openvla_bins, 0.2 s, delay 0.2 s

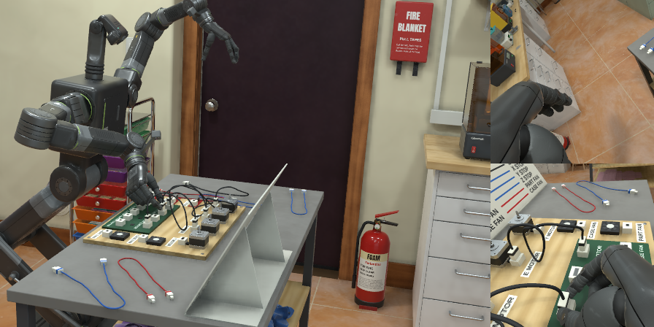R -243 117 1866, 62 79 0, -28 22 -93, 4, tips 16 34 124, 16 61 126, 7 45 63, -10 43 56, -22 42 51. L -98 -390 2438, -5 97 25, -97 -10 21, 96, tips 15 12 123, 21 -106 124, 4 -106 125, -13 -107 122, -28 -104 102. Base. Camera 1498, 5 -97 -25

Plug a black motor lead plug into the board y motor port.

128 125 127 128 128 128 0 128 128 128 128 128 128 128 128 128 128 128 128 128 128 128 128 128 128 128 128 128 255 128 128 128 128 128 128 128 128 128 128 128 128 128 128 128 128 128 128
